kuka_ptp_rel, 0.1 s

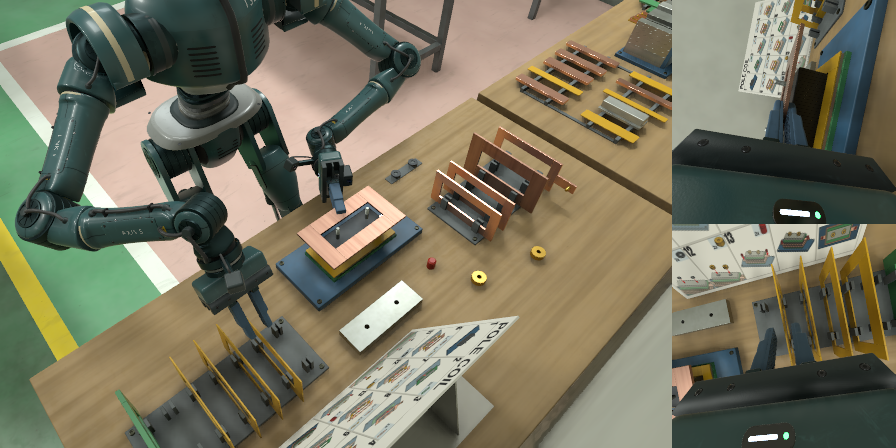R joints 52 48 -44 100 49 -85 37, 571 -284 126, 50 0 -87, 0 -100 0, 22. L joints 46 37 -95 117 -53 -56 13, 453 7 88, 87 -50 -1, -1 0 -100, 5. Torso joints 416. Base. Camera 941 -453 868, -46 43 -78, 67 75 1

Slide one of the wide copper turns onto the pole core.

R: PTP_REL {A1 -0.44, A2 -0.63, A3 -0.42, A4 -1.40, A5 -0.72, A6 1.23, A7 -0.49}
L: PTP_REL {A1 -0.15, A2 0.16, A3 -0.05, A4 -0.03, A5 -0.29, A6 0.05, A7 0.22}
L: GRIP(0.0)
